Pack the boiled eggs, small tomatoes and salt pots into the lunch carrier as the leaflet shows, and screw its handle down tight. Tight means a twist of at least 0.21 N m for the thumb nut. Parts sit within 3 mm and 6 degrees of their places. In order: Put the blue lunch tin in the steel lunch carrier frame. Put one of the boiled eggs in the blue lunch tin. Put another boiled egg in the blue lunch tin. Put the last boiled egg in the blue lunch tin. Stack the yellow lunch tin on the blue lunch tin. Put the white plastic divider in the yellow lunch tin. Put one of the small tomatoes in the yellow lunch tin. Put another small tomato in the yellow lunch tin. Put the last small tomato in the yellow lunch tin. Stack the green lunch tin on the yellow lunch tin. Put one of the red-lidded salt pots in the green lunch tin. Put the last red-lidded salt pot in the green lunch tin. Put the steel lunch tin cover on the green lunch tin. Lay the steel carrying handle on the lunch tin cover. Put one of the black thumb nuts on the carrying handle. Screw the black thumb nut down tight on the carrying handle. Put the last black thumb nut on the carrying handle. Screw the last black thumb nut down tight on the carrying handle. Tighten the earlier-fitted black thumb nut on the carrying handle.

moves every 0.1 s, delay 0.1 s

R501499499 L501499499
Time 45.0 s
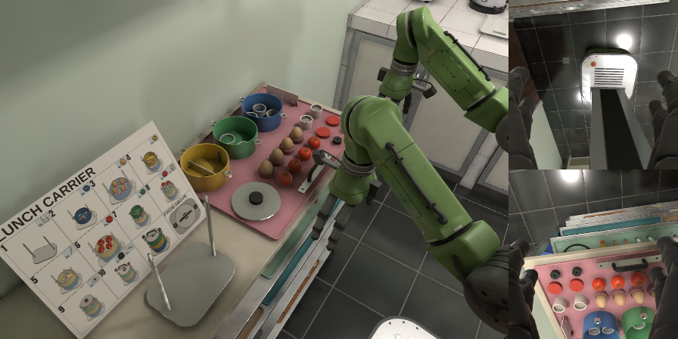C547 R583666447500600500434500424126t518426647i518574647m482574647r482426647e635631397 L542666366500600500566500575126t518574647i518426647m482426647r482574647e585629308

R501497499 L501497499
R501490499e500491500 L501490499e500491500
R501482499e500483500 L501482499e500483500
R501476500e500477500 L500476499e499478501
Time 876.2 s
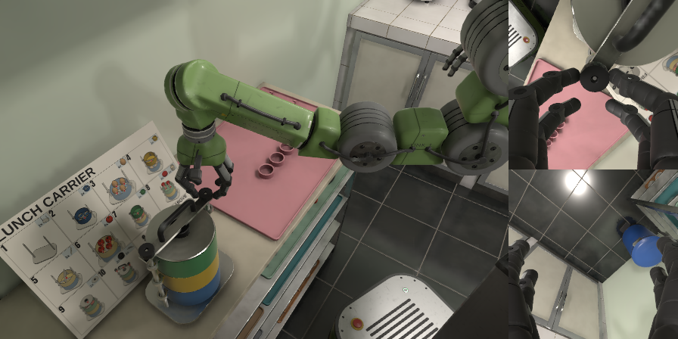C547 R667670517499600500401499488126t518426647i518574647m482574647r482426647e669624442 L471659381500600501400500505027t519522647i518479647m482479646r482522646e545616373

Li500500499m500505500r500496500
Lm500505500r500496500
Lt499500500m500505500r500496500
Lm500505500r500496500
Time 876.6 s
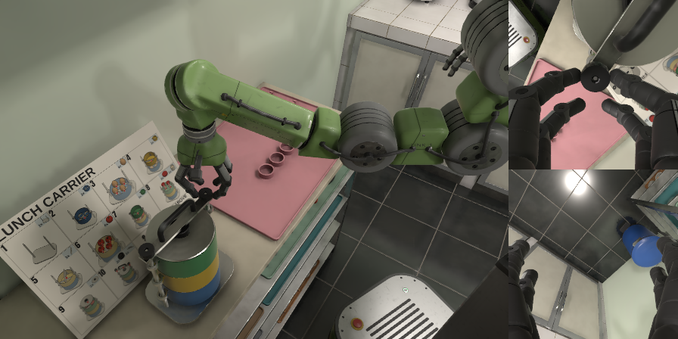C547 R667670517499600500401499488126t518426647i518574647m482574647r482426647e668624442 L471659381500600501400500505027t519523646i518480646m482485646r482517646e545616373

Li500499500m500505500r500496500
Lm500505500r500496500
Lm500505500r500496500
Lm500505500r500496500
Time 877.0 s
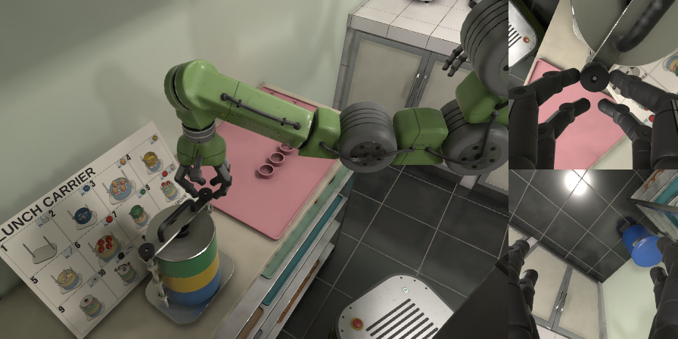C547 R667670517499600500401499488126t518426647i518574647m482574647r482426647e668624442 L471659381500600501400500505028t518523646i518479646m482490647r482513646e545616373

Lm500504500r500496500
Lm500503500r500496500
Lr500495500
Lr500497500
Lt501491497i500513496m500514493r500487494
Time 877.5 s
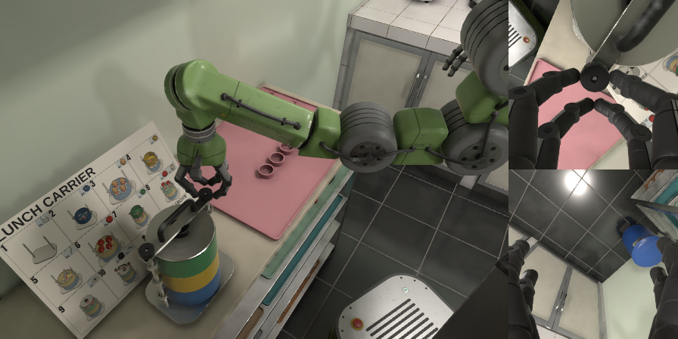C547 R667670517499600500401499488126t518426647i518574647m482574647r482426647e669624442 L471659381500600501400500505028t518523646i518479646m482494647r482508647e545616373

Lt501498500i500501500m500502499r500497499
Li500501500m500504498r500496498
Lt500490497i500514495m500517491r500483492
Lt500480492i500527488m500529482r500471483
L501499499500501500500t500476489i500533483m500535476r500466477
L502499499500508500500
L503499499500515501500t500477489r500466477
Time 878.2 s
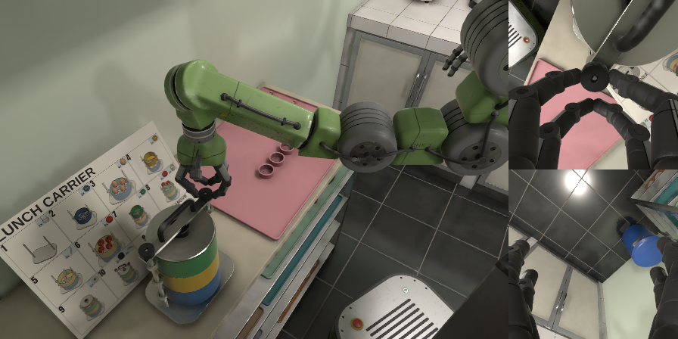C547 R667670517499600500401499488126t518426647i518574647m482574647r482426647e669624442 L471659381500600501400500506022t519520646i518482645m482496646r482506646e545616373

L504499498500519501500t500477490
L504499498500518500500
L503499499500512500500
L502499499
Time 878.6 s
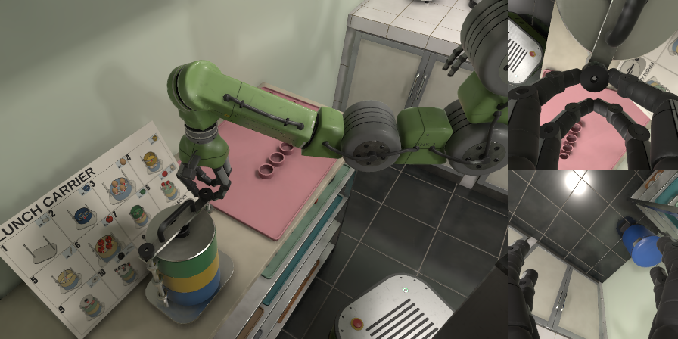C547 R667670517499600500401499488126t518426647i518574647m482574647r482426647e668624442 L472659381500600501404500529021t520519645i518482645m482496646r482506646e546616372

hold
hold
L502499499500508500500
L503499499500516500500t498478490i501532484
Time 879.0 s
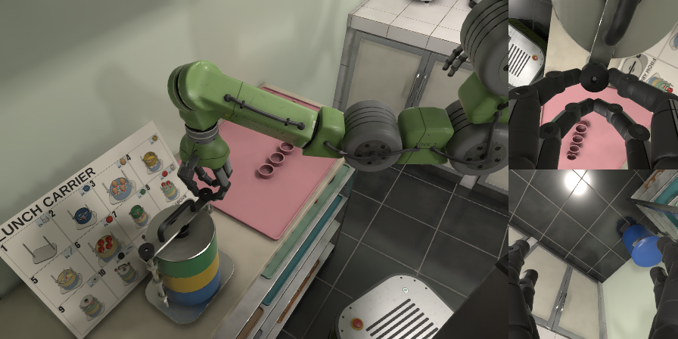C547 R667670517499600500401499488126t518426647i518574647m482574647r482426647e668624442 L472659381500600501405500532021t520519645i518482645m482496646r482506646e546616372

L504499498500520500500i502532483
L503499498500521500500i502532483
L503500498500521500500i502532484
L503500498500520500500i502533483
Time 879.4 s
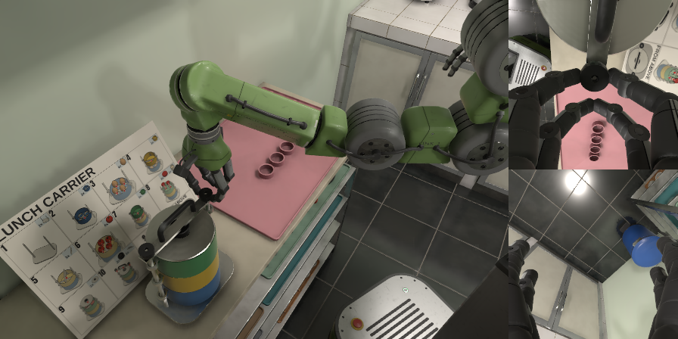C547 R667670517499600500401499488126t518426647i518574647m482574647r482426647e668624442 L473659380500600500416500554022t520520645i518482645m482496646r482506646e547614372

L503500500500513500500i502532483
Li502531483
Li502531484
Li503531484
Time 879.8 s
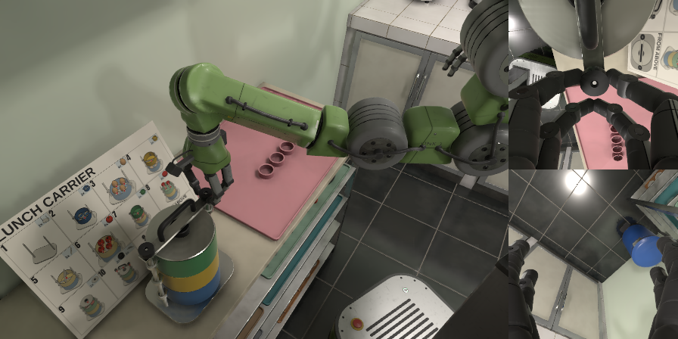C547 R667670517499600500401499488126t518426647i518574647m482574647r482426647e668624442 L473659379500600500427500568020t519519645i518483645m482496646r482506646e548613372

L503499502i503531484
Li503532484
Lt499484494i503524489m500528483r500473484
Lt499488496i503519493m500523488r500478489
Lt499491497i504515495m500519491r500482491
Lt499492498i504512496m500516492r500484493
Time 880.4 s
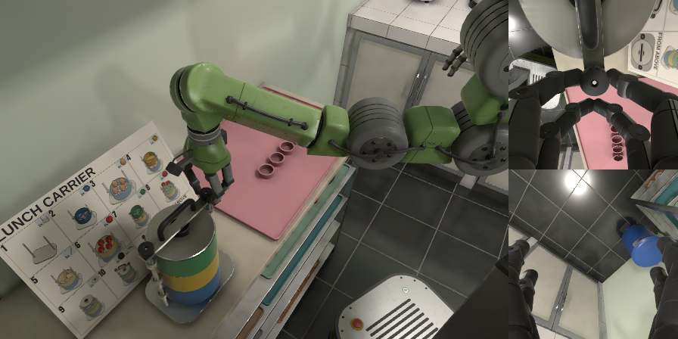C547 R667670517499600500401499488126t518426647i518574647m482574647r482426647e668624442 L473659379500600500427500568021t519520646i518483645m482496647r482506647e548613372

Lt499494498i504510497m500514493r500486494
Li504508497m500512494r500488494
Lt499495499i504507498m500511495r500489495
Lt499498500i502504499m500506498r500494498
Lt500501500i500501500m500501500r500499500
Li500499500m500499500r500501500
Lt500501500r500501500
Lt500502499i500499499m500498499r500502499
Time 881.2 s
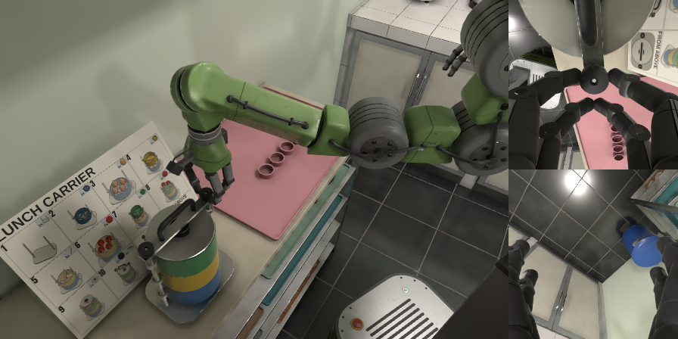C547 R667670517499600500401499488126t518426647i518574647m482574647r482426647e668624442 L473659379500600500427500568026t519522646i518480646m482494648r482508648e548613372

Li500498499m500498499r500503499
Lt500509500i500491500m500488499r500512499
Lt500510501i500487501m500481500r500519500
Lt499507501i500491501m500481500
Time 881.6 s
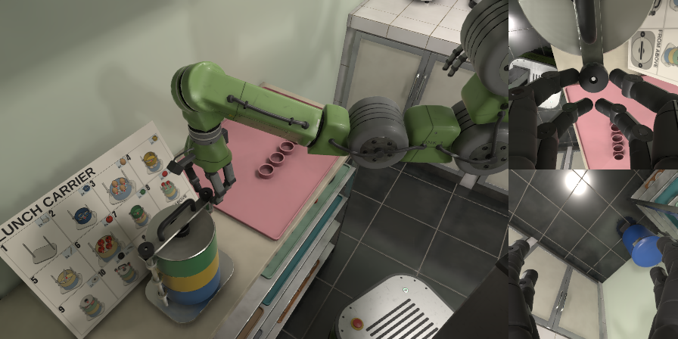C547 R667670517499600500401499488126t518426647i518574647m482574647r482426647e669624442 L474659380500600500427500569032t519525646i518477646m482491647r482512647e548613372

Lt499501500i500498500r500510500
Lt499497500i500503500
Lt500496500
hold
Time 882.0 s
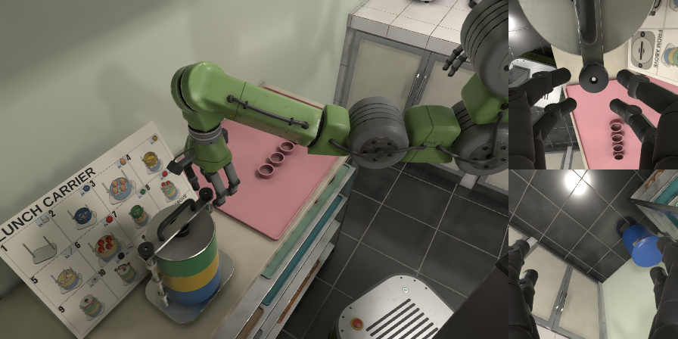C547 R667670517499600500401499488126t518426647i518574647m482574647r482426647e669624442 L474659380500600500427500568045t518531646i518470646m482473647r482527647e548613372

hold
hold
L501494499
L502489500
L501486500
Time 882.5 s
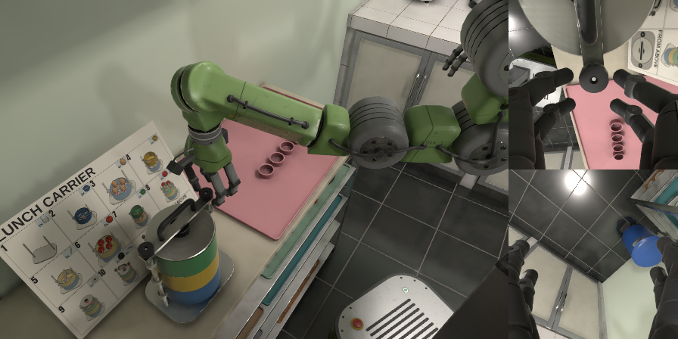C547 R667670517499600500401499488126t518426647i518574647m482574647r482426647e668624442 L474659380500600500427500568040t518528646i518472646m482472647r482528647e548613372

L501486500t500503500i500498500m500497500r500503500
L502479503t500509500i500492500m500491500r500509500
L504473509500502500500t500513500i500488500m500487500r500513500e498487504
L507474526500507500500e498490510
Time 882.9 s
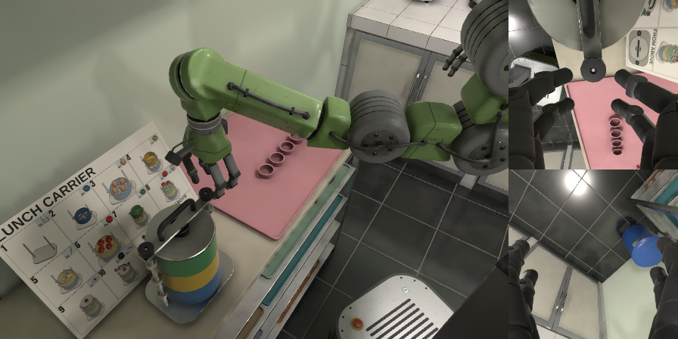C547 R667670517499600500401499488126t518426647i518574647m482574647r482426647e668624442 L474652380500600500427500569045t518531647i518470646m482470647r482530647e548609372

L510481544500512500500e498494516
L512486555500514500500i500497500
L512487555500514500500
L511489548501513499500
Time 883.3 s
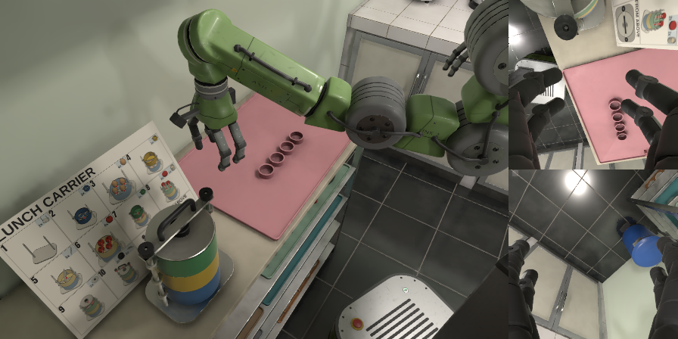C547 R667670517499600500401499488126t518426647i518574647m482574647r482426647e668624442 L477644396500600500438500578065t518541646i518460646m482459647r482541647e547606378

L510492540501511500500
L508495530501508500500
L506496521501506500500
L503497510
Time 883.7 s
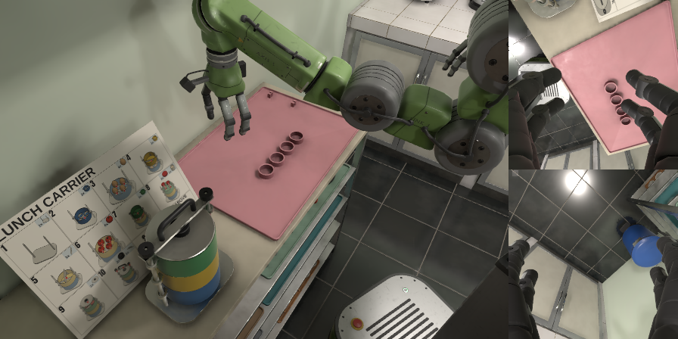C547 R667670517499600500401499488126t518426647i518574647m482574647r482426647e669624442 L480640414500600500451500587066t518541646i518459647m482459647r482541647e547603385

hold
hold
L501500499
hold
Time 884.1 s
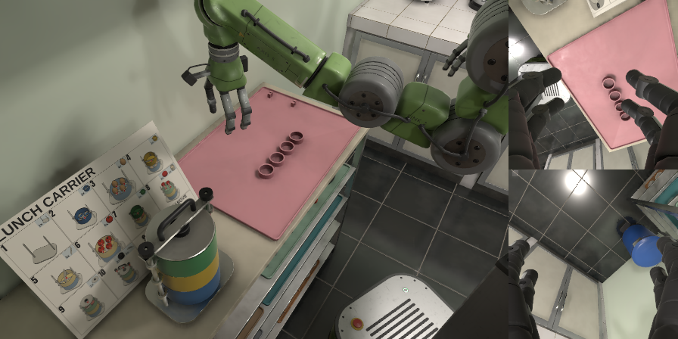C547 R667670517499600500401499488126t518426647i518574647m482574647r482426647e669624442 L481640417500600500453500588066t518541646i518459647m482459647r482541647e547602386

hold
hold
hold
hold
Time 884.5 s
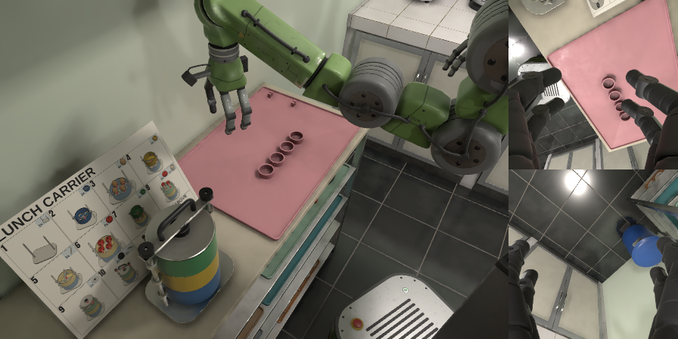C547 R667670517499600500401499488126t518426647i518574647m482574647r482426647e669624442 L481640417500600500453500588066t518541646i518459647m482459647r482541647e547603386

hold
hold
hold
hold
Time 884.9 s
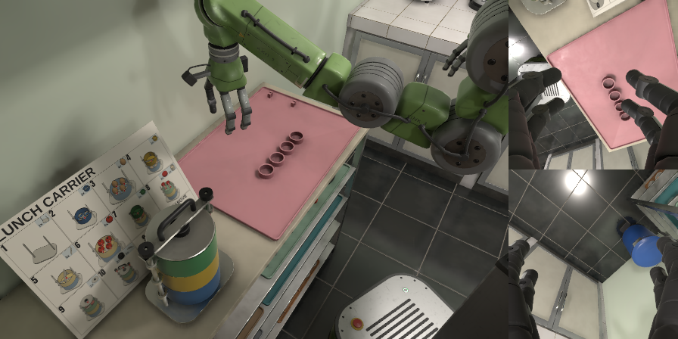C547 R667670517499600500401499488126t518426647i518574647m482574647r482426647e669624442 L481640417500600500453500588066t518541646i518459647m482459647r482541647e547603386

done
